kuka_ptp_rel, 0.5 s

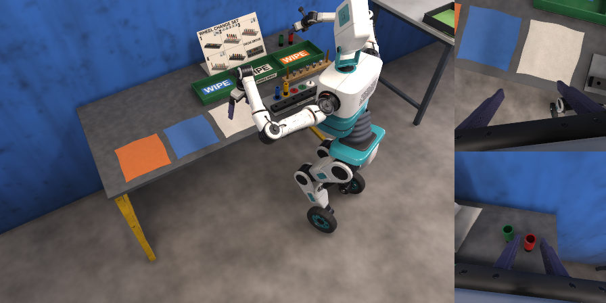R joints 112 60 -116 86 -115 54 58, 665 -470 927, 66 -25 -70, -36 -93 -1, 48. L joints 120 76 -88 105 -80 108 -149, 414 410 1019, 21 0 -98, 0 -100 0, 128. Torso joints 255. Base. Camera -493 1416 2264, 47 -46 -76, -76 -64 -8

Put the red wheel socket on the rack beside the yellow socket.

R: PTP_REL {A1 -3.34, A2 -1.62, A3 -0.08, A4 -3.52, A5 -0.60, A6 -3.28, A7 0.17}
